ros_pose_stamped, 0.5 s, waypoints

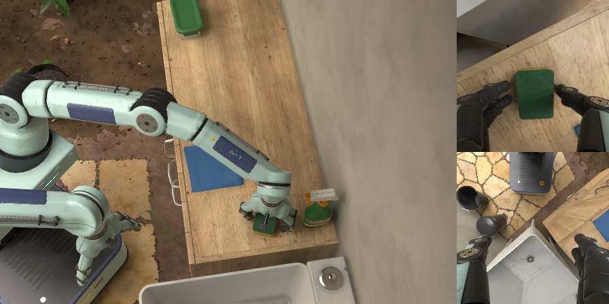R 530 50 1115, 0 0 -100, 0 100 0, 152, tips 0 -92 177, 15 90 178, -15 90 178. L 757 439 846, 0 0 -100, -92 -40 0, 84, tips 0 54 177, 15 -52 178, -15 -52 178. Camera 1002 -119 2509, -25 36 -90, 81 59 1
right_pose: {position: {x: 0.5297, y: 0.0504, z: 1.1147}, orientation: {x: 0.000, y: -1.000, z: 0.000, w: 0.000}}
right_gripper: {position: 0.1523}
right_thumb: {thumb_x: 0.0000, thumb_y: -0.0917, thumb_z: 0.1767}
right_index: {index_x: 0.0152, index_y: 0.0901, index_z: 0.1782}
right_middle: {middle_x: -0.0152, middle_y: 0.0901, middle_z: 0.1782}
left_pose: {position: {x: 0.7571, y: 0.4392, z: 0.8457}, orientation: {x: 0.837, y: -0.546, z: 0.001, w: 0.000}}
left_gripper: {position: 0.0839}
left_thumb: {thumb_x: 0.0000, thumb_y: 0.0542, thumb_z: 0.1766}
left_index: {index_x: 0.0152, index_y: -0.0522, index_z: 0.1779}
left_middle: {middle_x: -0.0152, middle_y: -0.0522, middle_z: 0.1779}

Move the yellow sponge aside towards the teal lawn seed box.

right_pose: {position: {x: 0.5295, y: 0.0503, z: 1.1149}, orientation: {x: 0.000, y: -1.000, z: 0.000, w: 0.000}}
left_pose: {position: {x: 0.7571, y: 0.4392, z: 0.8460}, orientation: {x: 0.836, y: -0.549, z: 0.005, w: -0.005}}
left_gripper: {position: 0.0483}
left_thumb: {thumb_x: 0.0000, thumb_y: 0.0353, thumb_z: 0.1766}
left_index: {index_x: 0.0152, index_y: -0.0333, index_z: 0.1780}
left_middle: {middle_x: -0.0152, middle_y: -0.0333, middle_z: 0.1780}
